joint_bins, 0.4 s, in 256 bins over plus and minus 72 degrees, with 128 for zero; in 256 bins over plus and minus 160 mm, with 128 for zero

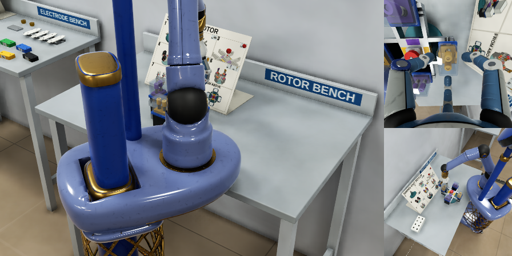R joints -77 24 -12 107 7 49 59, 228 407 160, -1 1 -100, 100 4 -1, 62, tips 0 -39 146, 34 19 146, -34 20 147. Torso joints 593. Base. Camera -309 -1078 943, 28 80 -53, 94 -34 -1

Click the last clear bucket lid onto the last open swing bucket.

135 119 126 123 126 142 121 145 128 119 129 136 133 129 120 133 128 128 128 128 128
